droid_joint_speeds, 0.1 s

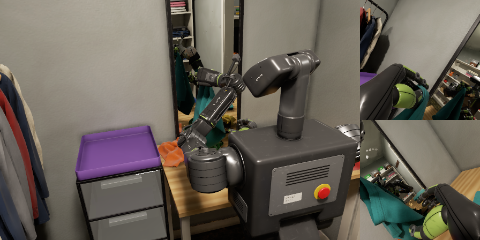R joints 33 20 -63 132 -46 -94 134, 473 -55 1059, 88 45 -15, 47 -86 21, 50, tips 15 14 124, 21 79 125, 4 79 126, -13 80 121, -28 82 109. L joints 74 -5 -47 83 -34 -97 118, 649 31 1270, 97 -12 -21, -19 -93 -31, 0, tips 18 -51 120, 29 -57 126, 3 -50 123, -12 -48 122, -28 -50 109. Torso joints 404. Base. Camera -544 412 1580, 90 -19 -40, -24 -97 -6

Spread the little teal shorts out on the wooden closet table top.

[0.00, 0.00, 0.00, 0.00, 0.00, 0.00, 0.00, 0.48, 0.000, 0.000, 0.000, 0.000, 0.000, 0.000, 0.000, 0.000, 0.000, 0.000, 0.000, 0.000, 0.000, 0.000, 0.000, 0.01, -0.01, 0.00, -0.02, 0.00, 0.00, 0.01, 1.00, 0.000, 0.000, 0.000, 0.000, 0.000, 0.000, 0.000, 0.000, 0.000, 0.000, 0.000, 0.000, 0.000, 0.000, 0.000, 0.000, 0.000, 0.000, 0.00]
